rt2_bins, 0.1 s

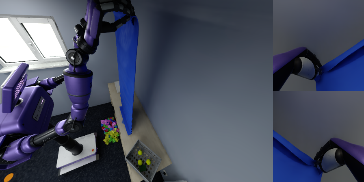R 948 -230 2397, 99 0 11, -11 0 99, 3, tips 27 73 217, 38 101 222, 7 103 220, -22 92 213, -48 95 191. L 950 250 2396, 99 0 11, 11 0 -99, 1, tips 27 -85 214, 37 -114 220, 7 -110 221, -22 -106 213, -48 -109 191. Camera 765 -797 2450, 31 64 -70, 93 -37 8

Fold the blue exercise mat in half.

0 127 128 129 127 126 128 255 128 128 128 128 128 128 128 128 128 128 128 128 128 128 128 127 128 128 128 128 128 255 128 128 128 128 128 128 128 128 128 128 128 128 128 128 128
